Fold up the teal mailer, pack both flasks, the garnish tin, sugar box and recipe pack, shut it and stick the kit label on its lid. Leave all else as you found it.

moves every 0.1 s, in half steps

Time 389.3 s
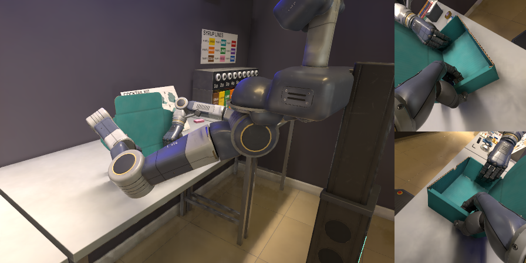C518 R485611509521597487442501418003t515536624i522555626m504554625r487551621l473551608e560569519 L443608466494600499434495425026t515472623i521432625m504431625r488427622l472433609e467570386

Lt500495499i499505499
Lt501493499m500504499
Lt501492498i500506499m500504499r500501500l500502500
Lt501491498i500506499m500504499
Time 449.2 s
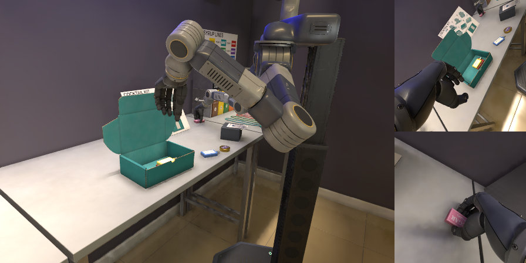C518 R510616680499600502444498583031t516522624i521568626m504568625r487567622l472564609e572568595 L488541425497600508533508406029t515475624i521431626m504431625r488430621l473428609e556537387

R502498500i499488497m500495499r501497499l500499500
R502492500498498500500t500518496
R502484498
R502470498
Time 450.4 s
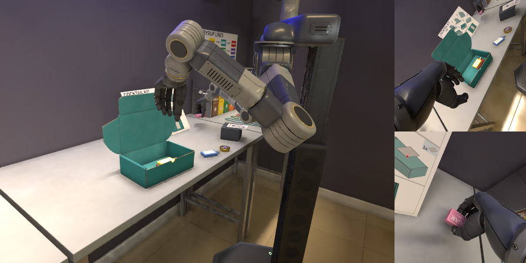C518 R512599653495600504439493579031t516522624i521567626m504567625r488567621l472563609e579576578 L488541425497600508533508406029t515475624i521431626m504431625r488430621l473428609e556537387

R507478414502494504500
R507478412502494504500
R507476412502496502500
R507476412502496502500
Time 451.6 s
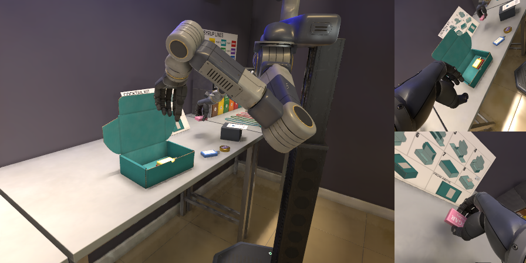C518 R511589596485598510431483570031t516522624i521567626m504567625r488567621l472563609e599577542 L488541425497600508533508406029t515475624i521431626m504431625r488430621l473428609e556537387

R489500416502494504500
R489500414504492504500
R491502415504492502500
R491502417502494502500
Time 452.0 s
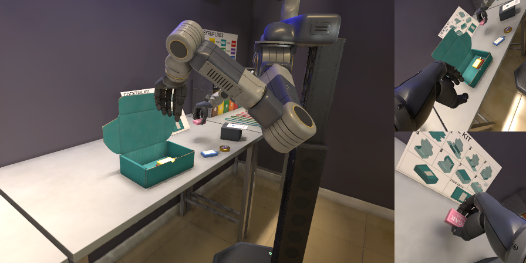C518 R508589577482598512428479566031t515521624i521567626m504567625r488567621l472563609e607574538 L488541425497600508533508406029t515475624i521431626m504431625r488430621l473428609e556537387

R491500417502494504500e521492494
R491498417502494504500
R491498415504494504500
R489500414504492502500
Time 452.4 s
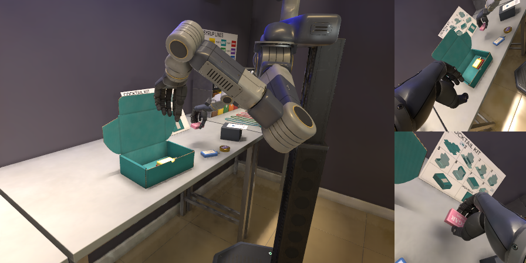C518 R505588557479597513426475562031t515521624i521567626m504567625r488567621l472563609e610573538 L488541425497600508533508406029t515475624i521431626m504431625r488430621l473428609e556537387

R487500416502492502500e482510518
R482498422
R479500429498498498500e444518516
R478502439497500494500e457502467
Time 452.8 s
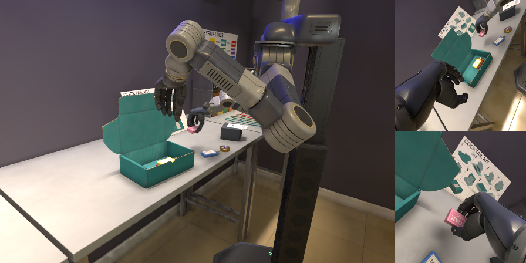C518 R501589541479597513424475560031t515521624i521567626m504567625r488567621l472563609e603576542 L487541425497600508533508406029t515475624i521431626m504431625r488430621l473428609e556537387

R476500445495500493500e477478411
R472496445494500495500e483466396
R466496440495500493500
R461498433493502491500
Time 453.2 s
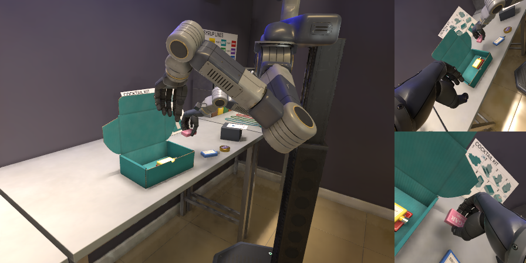C518 R494588528485598510423483562031t515521624i521567626m504567625r488567621l472563609e597570522 L488541425497600508533508406029t515475624i521431626m504431625r488430621l473428609e556537387

R457500429491504491500
R456500427491504491500
R458498427493502489500
R458496425493502489500
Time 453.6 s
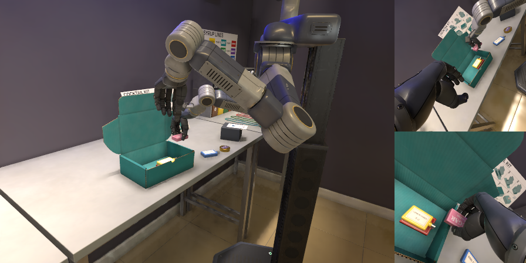C518 R484589511494600505424493565031t515521624i521567626m504567625r488567621l472563609e586559505 L487541425497600508533508406029t515475624i521431626m504431625r488430621l473428609e556537387

R458502427493502491500
R455510429493502493500
R462516444
R472520465
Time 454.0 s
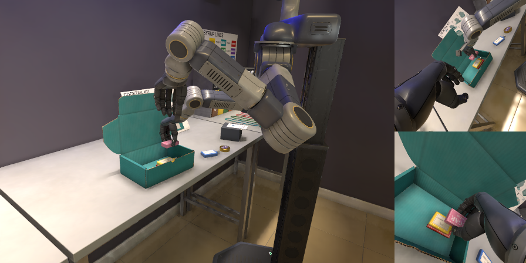C518 R475591497499600501425498566031t515521624i521567626m504567625r488567621l472563609e574549498 L487541425497600508533508406029t515475624i521431626m504431625r488430621l473428609e556537387

R486516482498500500500
hold
hold
hold
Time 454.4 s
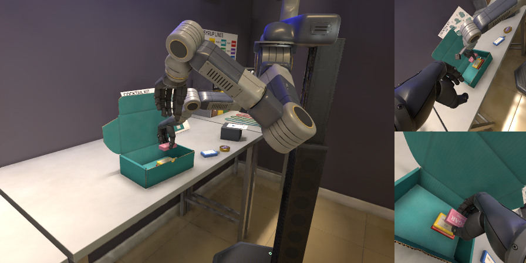C518 R474593495499600501425499566031t515521624i521567626m504567625r488567621l472563609e571548498 L488541425497600508533508406029t515475624i521431626m504431625r488430621l473428609e556537387

R504522500e497514512
R504542500500500502500
R504546502
R502540502
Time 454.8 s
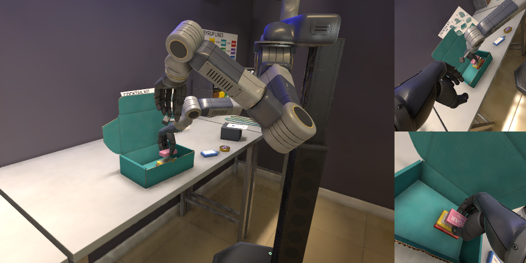C518 R474601495499600501425499566031t515521624i521567626m504567625r488567621l472563609e571552501 L487541425497600508533508406029t515475624i521431626m504431625r488430621l473428609e556537387

R502536502
R504530502
R504524500
R502518500
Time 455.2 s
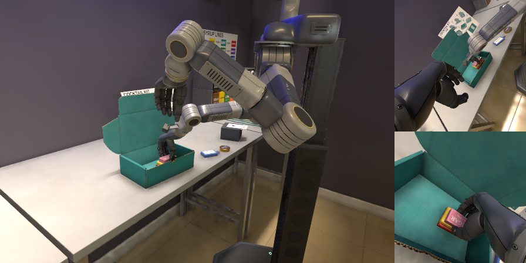C518 R474608495498600501425498566031t515521624i521567626m504567625r488567621l472563609e571554502 L488541425497600508533508406029t515475624i521431626m504431625r488430621l473428609e556537387

R502508502t501518496i500489497r499498499
hold
hold
R502504502502502498500t501514497i500492498m500497499r500499500
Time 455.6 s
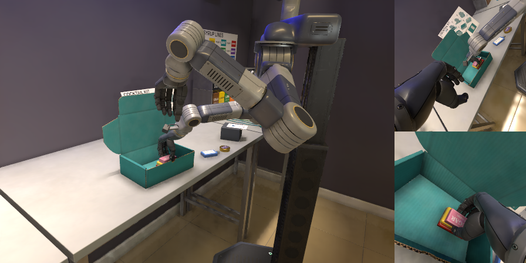C518 R474608495498600501425498566031t515521624i521567626m504567625r487567621l472563609e571554503 L488541425497600508533508406029t515475624i521431626m504431625r488430621l473428609e556537387

R502502502t500505500i500497500m500499500
R502500502500500498500t500499500i500501500m500501500r500501500l500501500
Rt500498500i500502500m500502500r500502500l500503500
R504494502t500498500i500504500m500504500r500504500l500504500
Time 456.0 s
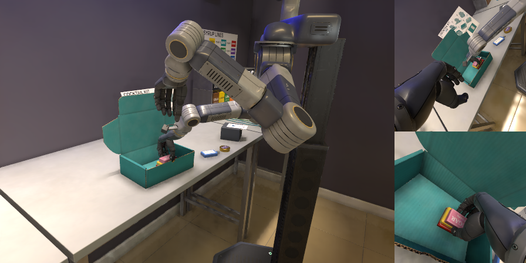C518 R474608495500600501425499566035t515518625i521569626m504569625r487568621l472565609e570553502 L487541425497600508533508406029t515475624i521431626m504431625r488430621l473428609e556537387

R504484502t500497500i500504500m500505500r500505500l500505500
R504466500t500490500i500513500m500512500r500512500l500514500
R504452502t500499500i500504500m500504500r501504500l500510500
R511436511t500495500i500509500m500508500r501509500l501512500
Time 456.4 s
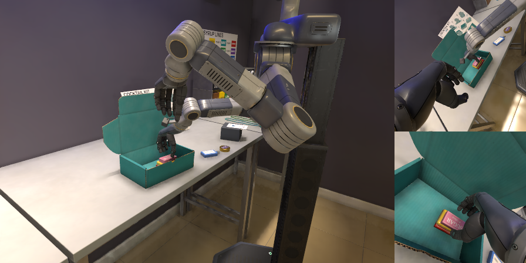C518 R474600495499600501425499566049t515513625i521577626m504577625r487577621l472578609e571551501 L488541425497600508533508406029t515475624i521431626m504431625r488430621l473428609e556537387

R521426526t500500499i500503500m500503500r500504500l500506500
R537442548504500504500t500496500i500506500m500506500r500506500l500505500
R547468567505498507500t500498500i500502500m500503500l500503500e552536522
R552488580507496509500t500497500i500503499m500503500r500503500l500504500
